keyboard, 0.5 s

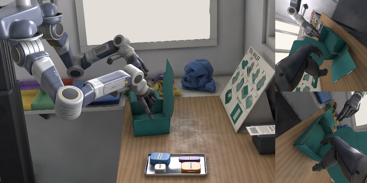R 11 713 1661, 39 92 -8, -3 10 99, 89, tips 15 -5 125, 24 99 126, 7 98 125, -10 40 68, -22 39 60. L -10 669 1942, 53 85 -6, -2 8 100, 52, tips 15 -13 124, 23 -80 126, 6 -80 125, -10 -40 65, -22 -39 59. Base. Camera 810, -2 34 94, 100 6 0

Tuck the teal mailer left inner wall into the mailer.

R> d6 f4 w73 i5 q2 j10 ring 0 0 -1 L> a1 f6 w83 k17 e9 j2 x1
